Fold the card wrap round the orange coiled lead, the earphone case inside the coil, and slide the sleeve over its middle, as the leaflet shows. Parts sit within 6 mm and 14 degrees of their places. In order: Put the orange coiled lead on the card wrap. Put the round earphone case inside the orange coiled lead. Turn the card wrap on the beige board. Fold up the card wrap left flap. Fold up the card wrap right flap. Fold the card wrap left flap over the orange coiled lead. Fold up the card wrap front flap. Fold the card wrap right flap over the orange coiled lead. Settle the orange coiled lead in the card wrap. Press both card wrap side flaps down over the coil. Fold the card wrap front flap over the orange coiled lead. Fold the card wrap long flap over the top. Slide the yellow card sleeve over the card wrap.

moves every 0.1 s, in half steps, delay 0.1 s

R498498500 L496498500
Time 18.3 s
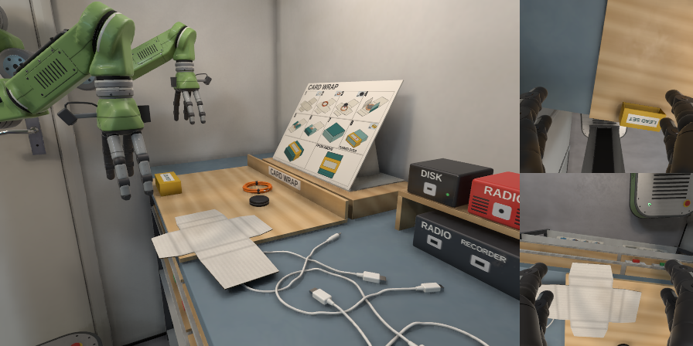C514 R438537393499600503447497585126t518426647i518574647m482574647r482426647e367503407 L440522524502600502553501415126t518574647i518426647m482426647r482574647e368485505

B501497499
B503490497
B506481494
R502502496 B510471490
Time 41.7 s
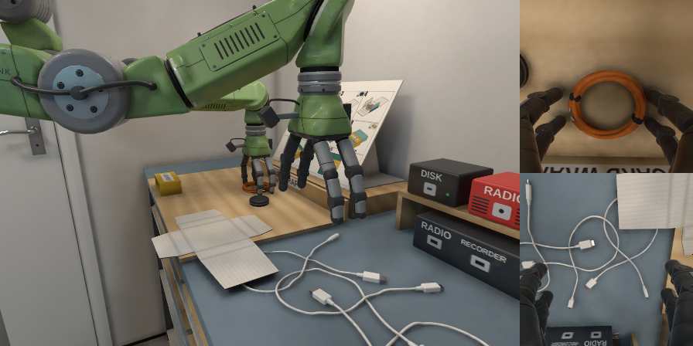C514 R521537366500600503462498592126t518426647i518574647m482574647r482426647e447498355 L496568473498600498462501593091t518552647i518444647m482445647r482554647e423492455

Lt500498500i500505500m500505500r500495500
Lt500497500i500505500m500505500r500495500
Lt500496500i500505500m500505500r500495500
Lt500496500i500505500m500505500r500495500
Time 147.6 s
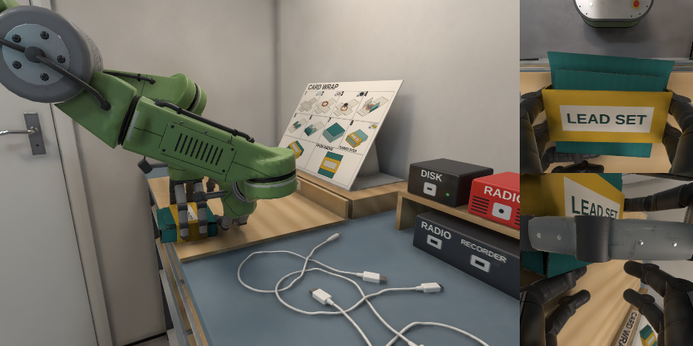C514 R478559415460546579481411542041t518471647i518527647m482528646r482472646e440489349 L459565406494600496464501593117t519568647i518434647m482434647r482567647e387483418

hold
Rt501501500
R498498498
R518490486496504498500 L498498502502500498500
R540480472494506498500 L500496502502500494500
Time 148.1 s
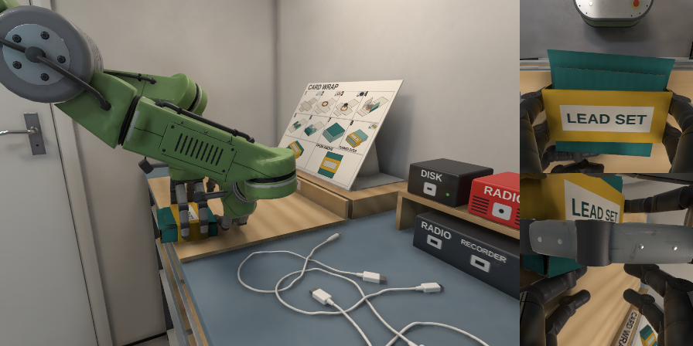C514 R478559415460546579481411542040t519472647i518527647m482528646r482472646e440488349 L459565406494600497464501593117t519568647i518434647m482434647r482567647e388483418

R552468458492508496500 L502496502502500494500
R554462448488508494500t499500500 L506496502502500494500
R546458430484506492500 L514496508
R539450414480504492500 L522498512
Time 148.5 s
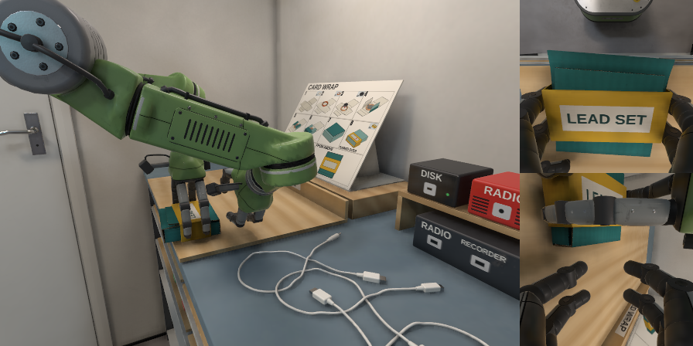C514 R488554407465552578481415548040t519472647i518528647m482528646r482472646e442486345 L460565406498600498464501593117t519567647i518434647m482434647r482567647e386483418

R527444402478504490500 L526498512
R515438400476504490500 L522502512
R491436404474502490500 L514502510
R473438416474498490500 L508502506
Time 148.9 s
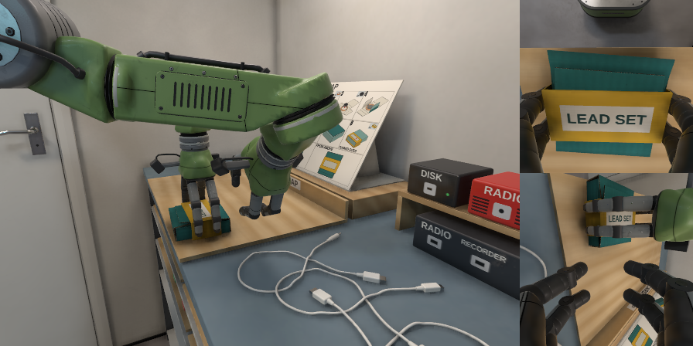C514 R495543387472565570477424561040t518472647i518528647m482528646r482472646e437484338 L466565409498600498464501593117t519567647i518434647m482434647r482567647e392482419

R472460448484498494500 L502500504
R486484482494498498500 L498502502
hold
hold
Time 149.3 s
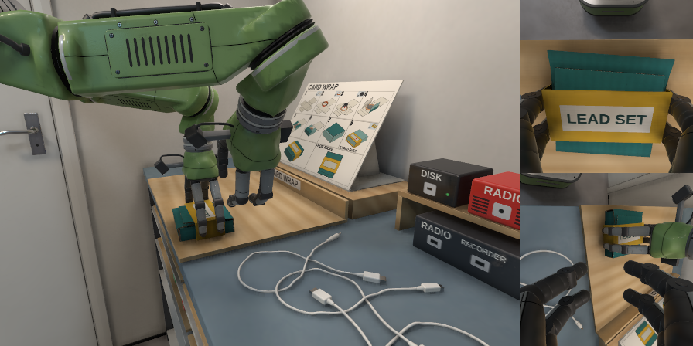C514 R491535375476575562474434570040t518472647i518528647m482528646r482472646e429483335 L467566409498600498464501593117t519567647i518434647m482434647r482567647e393482419

hold
Lt500493502
hold
hold
